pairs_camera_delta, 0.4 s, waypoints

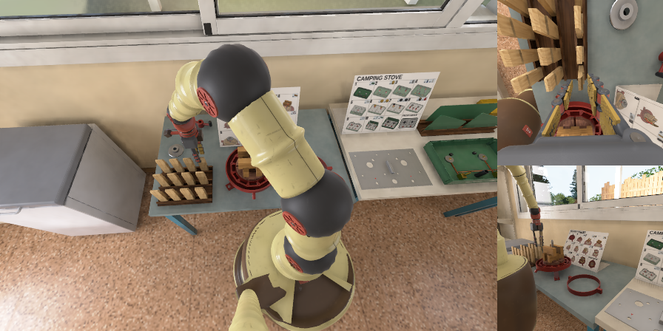R -226 -46 907, 0 47 88, -7 -88 47, 32. Base. Camera 1706, 0 -47 -88

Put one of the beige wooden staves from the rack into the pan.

position x=+1 y=+6 z=+11 rotation rx=+0.1 ry=-0.2 rz=+0.1 grip=-32 | base forward=+0 left=+0 turn_left=+0.0
